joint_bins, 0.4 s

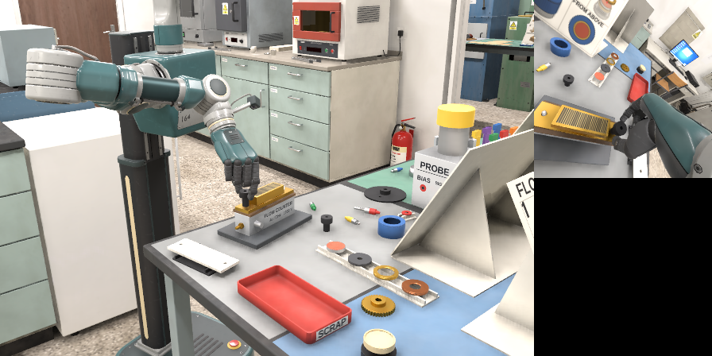R joints 124 62 -124 139 -121 80 -80, 437 -198 113, 1 0 -100, 93 -36 1, 18, tips 15 24 124, 16 69 125, 6 45 65, -10 41 59, -22 41 53. Torso joints 655. Base. Camera 1084 -1032 524, -54 77 -34, 82 57 -2

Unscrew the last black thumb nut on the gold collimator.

128 128 128 128 128 128 128 12 129 138 126 128 118 126 128 128 130 128 128 129 129 128 129 128 128 128 128
